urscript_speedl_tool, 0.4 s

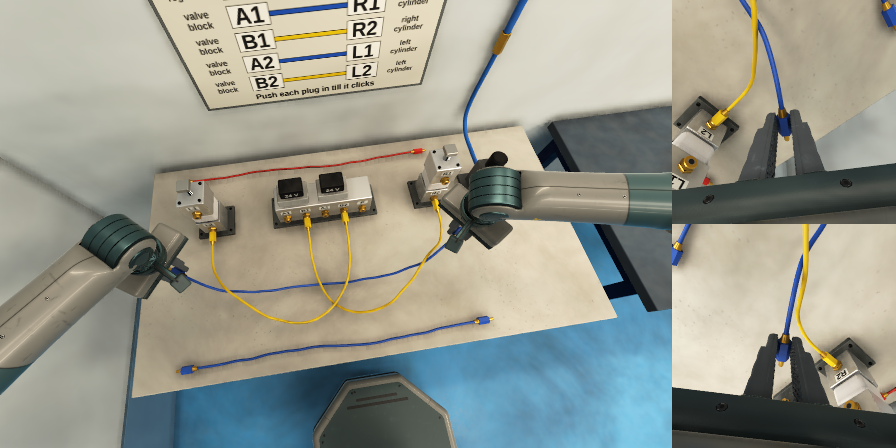R 279 668 261, 15 98 13, -66 0 75, 17. L -365 664 167, -18 98 8, -42 0 -91, 17. Base. Camera 797, -1 92 40, 100 1 0

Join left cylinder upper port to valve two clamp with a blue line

speedl(in_tool([0.121, 0.155, -0.021, -0.15, -0.01, -0.69]), a=5) # right
rq_move(255) # right
speedl(in_tool([-0.015, -0.055, -0.023, 0.13, 0.00, 0.69]), a=5) # left
rq_move(255) # left
set_base([0.000, 0.000, 0.000])
